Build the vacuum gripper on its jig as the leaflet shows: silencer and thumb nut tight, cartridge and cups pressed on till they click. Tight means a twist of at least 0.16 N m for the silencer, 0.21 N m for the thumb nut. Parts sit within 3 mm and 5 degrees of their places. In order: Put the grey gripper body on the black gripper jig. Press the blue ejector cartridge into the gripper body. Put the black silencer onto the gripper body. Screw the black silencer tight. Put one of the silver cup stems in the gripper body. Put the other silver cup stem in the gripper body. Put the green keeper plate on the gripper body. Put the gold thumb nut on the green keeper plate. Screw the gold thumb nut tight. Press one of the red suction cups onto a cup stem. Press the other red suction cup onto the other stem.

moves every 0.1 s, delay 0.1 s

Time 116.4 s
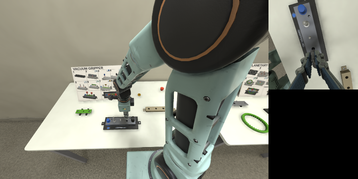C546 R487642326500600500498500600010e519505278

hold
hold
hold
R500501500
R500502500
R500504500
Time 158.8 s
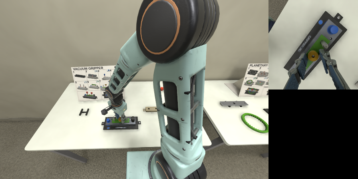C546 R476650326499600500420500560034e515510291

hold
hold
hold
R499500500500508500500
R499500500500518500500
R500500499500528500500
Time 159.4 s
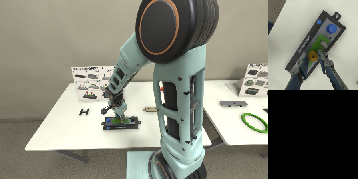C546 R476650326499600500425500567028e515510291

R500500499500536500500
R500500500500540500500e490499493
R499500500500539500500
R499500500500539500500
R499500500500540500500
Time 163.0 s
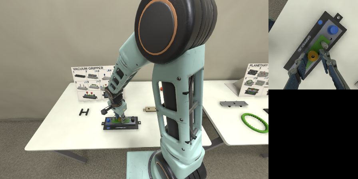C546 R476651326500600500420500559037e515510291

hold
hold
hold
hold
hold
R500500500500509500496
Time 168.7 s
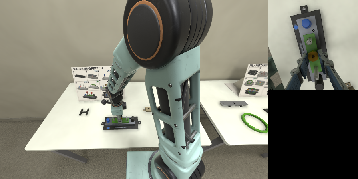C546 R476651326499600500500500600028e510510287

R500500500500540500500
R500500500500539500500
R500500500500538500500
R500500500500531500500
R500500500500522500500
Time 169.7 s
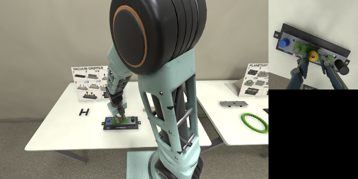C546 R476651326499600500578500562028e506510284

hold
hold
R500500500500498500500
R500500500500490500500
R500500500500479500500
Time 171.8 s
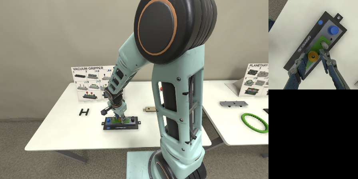C546 R476651326500600500420500559037e514510290

hold
hold
R500500500500500500496
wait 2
R500500500500508500500
R500500500500518500500
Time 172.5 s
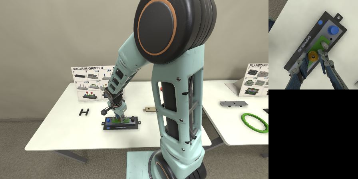C546 R476651326500600500421500561029e514510290

R500500500500529500500
R500500500500536500500
R500501500500540500500
R500501500500540500500
R500500500500539500500
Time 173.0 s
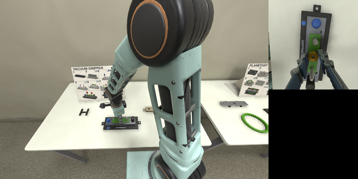C546 R476651326500600500471500596029e512510289

R500500500500540500500
R501500500500541500500
R501500500500541500500
R500500500500540500500
R500500500500539500500
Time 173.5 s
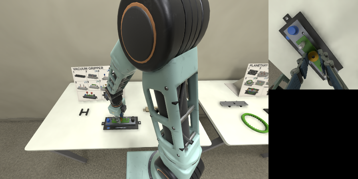C546 R476651326500600500545500589029e509510286

R500500500500531500500
R501500500500522500500e494500495
R501500500500512500500
hold
hold
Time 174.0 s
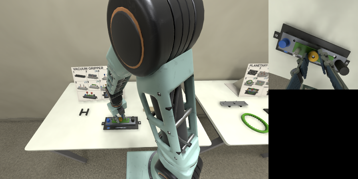C546 R476651326500600500578500562029e506510284

R500500500500500500514
R500500500500500500509
hold
hold
R500500500500498500500
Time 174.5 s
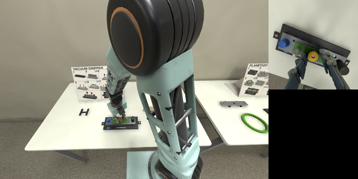C546 R476651326500600500578500562038e505510284

R500500500500490500500
R500500500500479500500
R501500500500466500500
R501500500500457500500
R500500500500452500500
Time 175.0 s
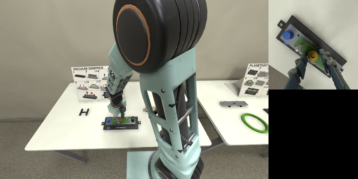C546 R476651326500600500548500588038e507510285

R500500500500452500500
R500500500500452500500
R500500500500453500500
R500500500500453500500
R500500500500454500500
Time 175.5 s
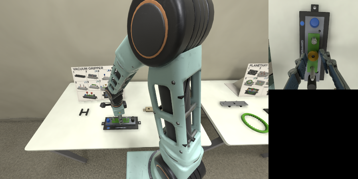C546 R476651326500600500460500592038e512510289

R500499500500462500500
R499499500500472500500
R499500500500486500500
R500501500500496500500
hold
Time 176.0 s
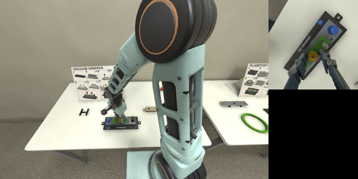C546 R476651326500600500419500559038e515510291

R500500500500500500487
hold
R500500500
hold
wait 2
R500500500500509500500
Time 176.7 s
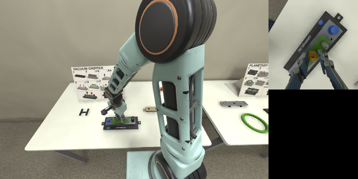C546 R476651326500600500419500559028e515510291

R500500500500519500500
R500500500500528500500
R500500500500536500500e492499492
R500500500500539500500
R500500500500540500500
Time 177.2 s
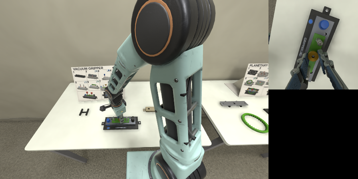C546 R476651326500600500449500586028e513510289

R500500500500541500500
R500500500500540500500
R500500500500540500500
R500500500500539500500
R500500500500540500500
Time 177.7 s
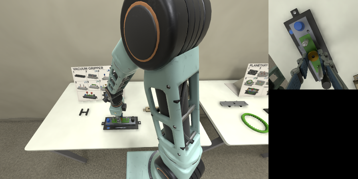C546 R476651326500600500524500597028e509510286

R500500500500539500500
R500500500500532500500
R500500500500522500500
R500500500500512500500
hold
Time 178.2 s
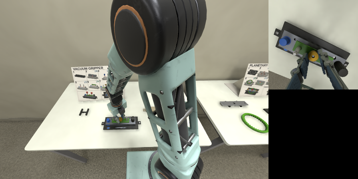C546 R476651326500600500576500565028e506510284

hold
R500500500500500500515
R500500500500500500509
hold
hold
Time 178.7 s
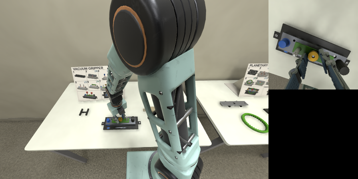C546 R476651326500600500578500562040e506510284

R500500500500498500500
R500500500500490500500
R500500500500479500500
R500500500500466500500
R500500500500457500500
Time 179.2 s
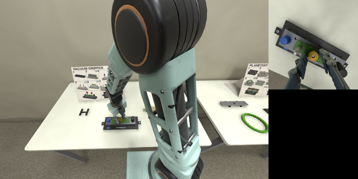C546 R476651326500600500567500574037e507510285

R500500500500453500500e505500505
R500500500500451500500
R499501500500451500500
R500501500500452500500
R500500500500452500500
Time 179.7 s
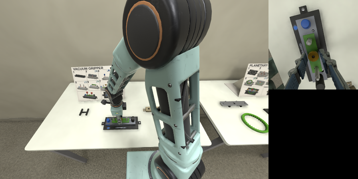C546 R476651326500600500486500599037e510510288

R500500499500455500500
R500500500500462500500
R501500500500472500500
R500500500500486500500
R500500500500496500500
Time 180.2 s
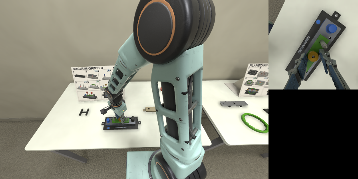C546 R476651326500600500422500562037e514510291

hold
R500500500500500500488
hold
R500500500
hold
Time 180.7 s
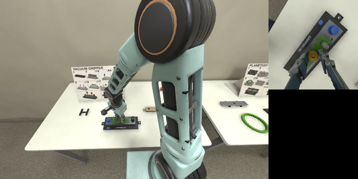C546 R476651326500600500419500559029e514510291

hold
R500500500500500500496
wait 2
R500500500500509500500
R500500500500519500500
R500500500500528500500
R500500500500536500500
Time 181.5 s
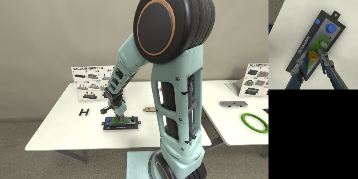C546 R476651326500600500428500570029e514510291

R500499500500539500500
R500499500500540500500
R500499500500540500500
R500499500500539500500e491499492
R500500500500540500500
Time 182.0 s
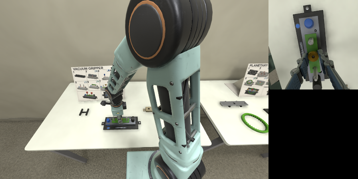C546 R476651326500600500493500600029e511510288

R500499500500540500500
R500499500500540500500
R500500500500539500500
R500500500500532500500
R500500499500522500500
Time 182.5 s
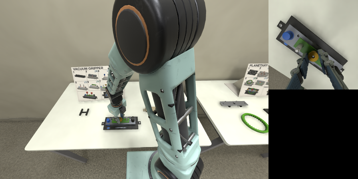C546 R476651326500600500563500577029e507510285

R500500499500512500500
hold
hold
R500500500500500500515
R500500500500500500509
